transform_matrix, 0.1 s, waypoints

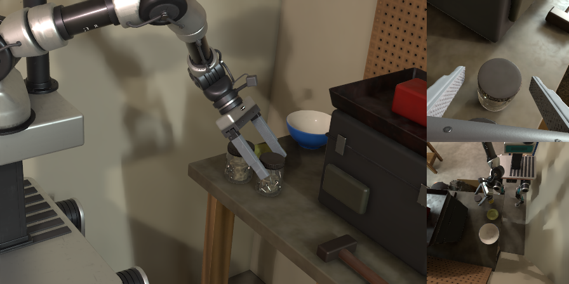R 257 584 76, 62 33 -71, 48 -88 0, 103. Camera 1368 -446 931, -70 53 -47, 57 82 7
matrix: 0.624 0.475 0.621 0.257 0.337 -0.880 0.335 0.584 0.705 0.001 -0.709 0.076; gripper: 0.103

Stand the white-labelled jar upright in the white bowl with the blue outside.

matrix: 0.623 0.472 0.624 0.271 0.332 -0.882 0.335 0.591 0.708 -0.002 -0.706 0.048; gripper: 0.077
